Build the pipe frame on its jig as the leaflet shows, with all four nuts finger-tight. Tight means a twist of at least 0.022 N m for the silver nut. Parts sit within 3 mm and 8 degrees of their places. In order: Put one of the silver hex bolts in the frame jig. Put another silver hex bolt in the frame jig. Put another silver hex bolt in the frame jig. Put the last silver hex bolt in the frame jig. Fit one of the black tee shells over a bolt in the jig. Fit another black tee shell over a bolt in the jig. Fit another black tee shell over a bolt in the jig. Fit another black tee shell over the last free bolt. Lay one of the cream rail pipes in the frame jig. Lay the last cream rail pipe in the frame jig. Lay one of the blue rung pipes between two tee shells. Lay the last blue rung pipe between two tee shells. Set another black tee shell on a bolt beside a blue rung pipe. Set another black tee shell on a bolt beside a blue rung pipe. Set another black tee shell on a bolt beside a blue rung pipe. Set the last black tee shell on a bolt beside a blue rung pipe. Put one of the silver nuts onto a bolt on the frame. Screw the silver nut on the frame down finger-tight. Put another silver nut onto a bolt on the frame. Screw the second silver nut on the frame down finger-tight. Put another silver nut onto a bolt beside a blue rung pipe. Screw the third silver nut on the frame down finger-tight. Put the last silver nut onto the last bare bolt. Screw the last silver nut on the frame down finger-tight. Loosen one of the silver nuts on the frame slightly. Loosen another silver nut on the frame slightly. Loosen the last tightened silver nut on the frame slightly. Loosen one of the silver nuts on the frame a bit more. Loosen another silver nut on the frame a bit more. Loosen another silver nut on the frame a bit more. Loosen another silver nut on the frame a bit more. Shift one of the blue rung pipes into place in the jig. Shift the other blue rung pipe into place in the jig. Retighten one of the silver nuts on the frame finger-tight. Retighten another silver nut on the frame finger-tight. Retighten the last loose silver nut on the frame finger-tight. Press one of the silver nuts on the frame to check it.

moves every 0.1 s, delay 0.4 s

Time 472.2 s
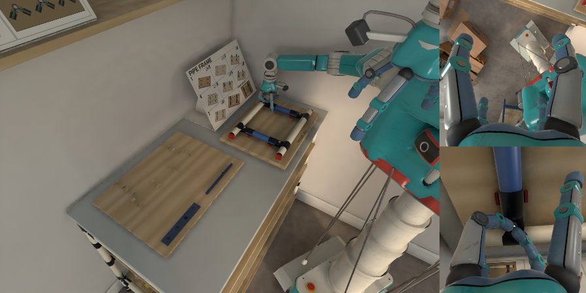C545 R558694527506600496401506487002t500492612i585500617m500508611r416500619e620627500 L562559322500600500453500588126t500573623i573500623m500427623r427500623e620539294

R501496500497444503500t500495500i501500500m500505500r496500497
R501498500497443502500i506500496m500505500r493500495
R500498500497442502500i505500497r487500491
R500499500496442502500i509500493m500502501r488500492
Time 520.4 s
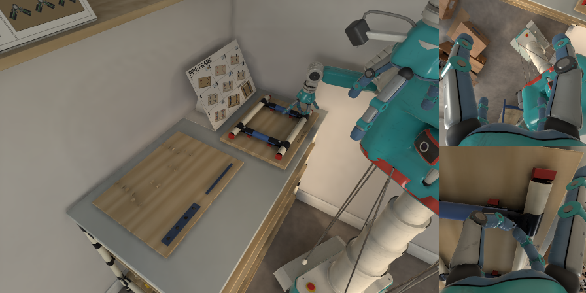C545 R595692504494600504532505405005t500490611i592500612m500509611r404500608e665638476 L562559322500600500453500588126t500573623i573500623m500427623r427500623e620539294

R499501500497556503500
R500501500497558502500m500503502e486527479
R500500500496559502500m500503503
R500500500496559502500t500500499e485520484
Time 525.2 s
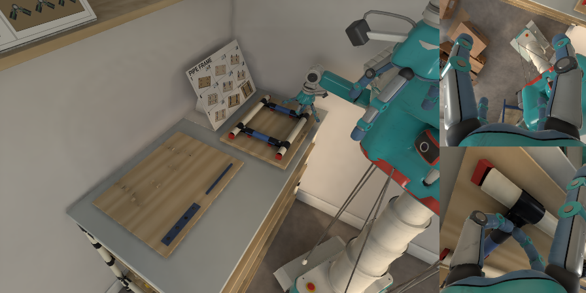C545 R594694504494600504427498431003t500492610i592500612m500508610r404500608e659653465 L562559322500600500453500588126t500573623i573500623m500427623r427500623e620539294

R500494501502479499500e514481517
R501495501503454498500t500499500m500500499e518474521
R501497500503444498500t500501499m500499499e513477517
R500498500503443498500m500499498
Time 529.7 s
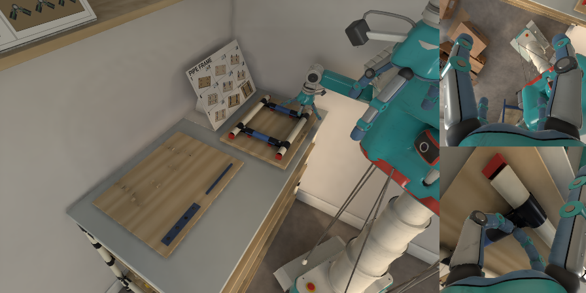C545 R594694504494600504435499424005t500492610i594500611m500510611r404500608e660651467 L562559322500600500453500588126t500573623i573500623m500427623r427500623e620539294

R501494501499509500500
R500493500501478499500t500498502
R500495500503454499500t500500499
R501497501503444498500e514478516
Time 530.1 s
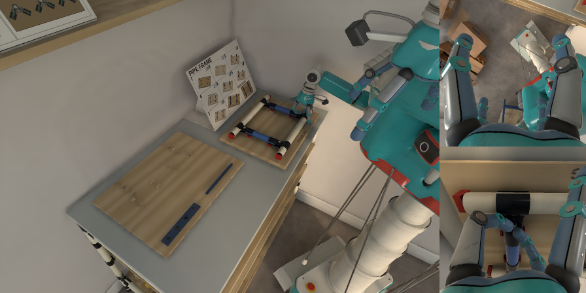C545 R595694504494600504401495486005t500491611i594500611m500510612r404500608e657655464 L562559322500600500453500588126t500573623i573500623m500427623r427500623e620539294

R501498501503442498500e510480514
R500499500503442498500
R500499500503442498500e510475518
R500499500503442498500e506484512
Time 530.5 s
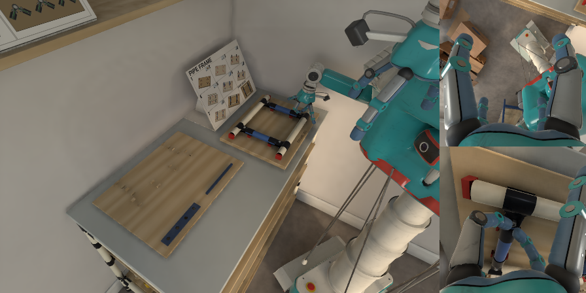C545 R595692504494600504424498435006t500490612i594500611m500509611r404500608e662647470 L562559322500600500453500588126t500573623i573500623m500427623r427500623e620539294

R500499500503446498500e502494504
R500503500502466499500e500503497
R500506500501493500500e498511492
R500504500499523501500e495519486
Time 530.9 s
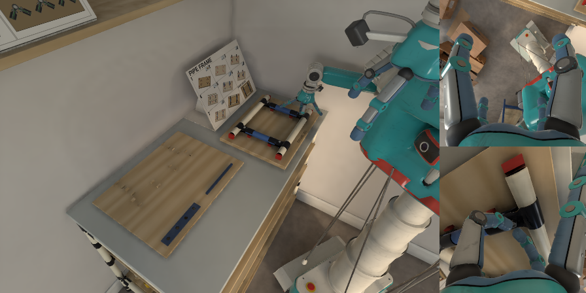C545 R595692504494600503502504400005t500490611i594500611m500509611r404500608e665638477 L562559322500600500453500588126t500573623i573500623m500427623r427500623e620539294

R500501500497547502500e491525481
R500501500496557502500t500501500m500502502e490523483
R500500500497559502500m500502503
R500500500497560502500
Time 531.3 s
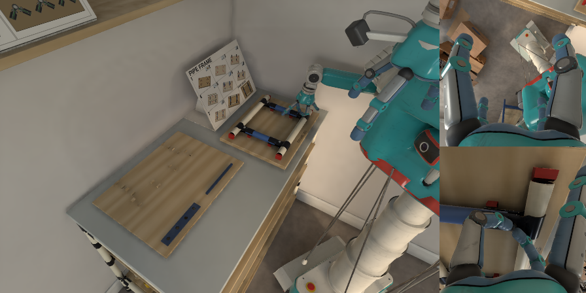C545 R595694504494600504517505402005t500490611i594500611m500508609r404500608e664642474 L562559322500600500453500588126t500573623i573500623m500427623r427500623e620539294

R501500500496560502500m500503504
R501501500496559502500i503500497e488516486
R500500500497555502500m500504504e496505495
R500496500498535501500e501498502
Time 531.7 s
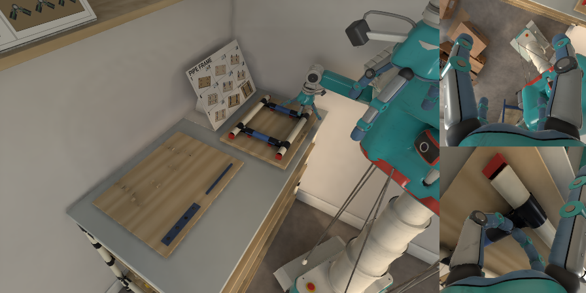C545 R594694504494600504436499423003t500491611i594500611m500508609r404500608e659652466 L562559322500600500453500588126t500573623i573500623m500427623r427500623e620539294

R501492501499509500500e506490509
R501493501501478499500m500504503e514479518
R501496500503454498500m500500499e517474521
R501497500503444498500m500498498e513478517
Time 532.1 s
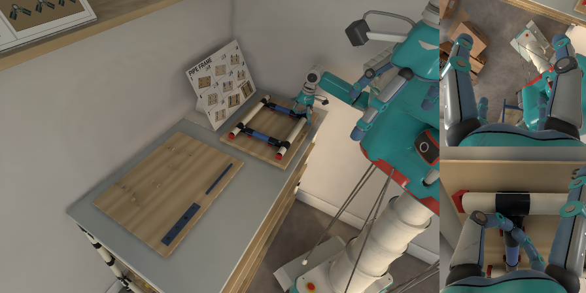C545 R594694504494600504401495486004t500491611i594500611m500509611r404500608e657655463 L562559322500600500453500588126t500573623i573500623m500427623r427500623e620539294

R500498500503442498500
R499498500503442498500e510476517
R500498500503442498500e506482512
R501499500503443498500e504489507
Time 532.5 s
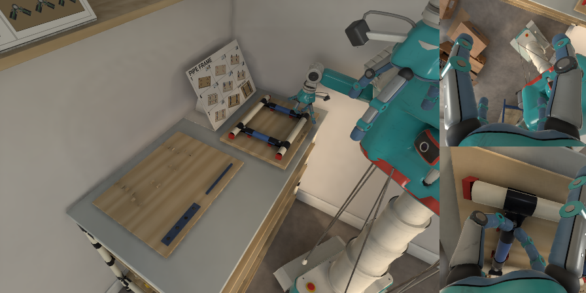C545 R595692504494600504424498435006t500491611i594500611m500511612r404500608e663646471 L562559322500600500453500588126t500573623i573500623m500427623r427500623e620539294

R501500500503447498500e502495503
R500499501502466499500
R500498501501488500500
Re500503498
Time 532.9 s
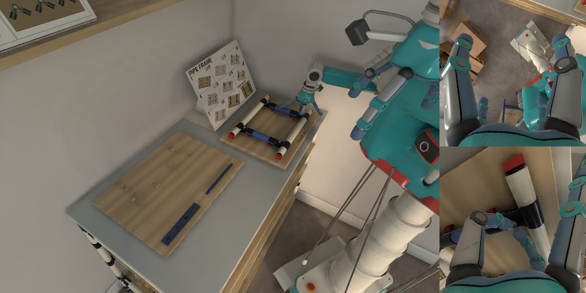C545 R595692504494600503502504400005t500491611i594500611m500510612r404500608e665638477 L562559322500600500453500588126t500573623i573500623m500427623r427500623e620539294

hold
hold
R499503500
R499507500500504500500
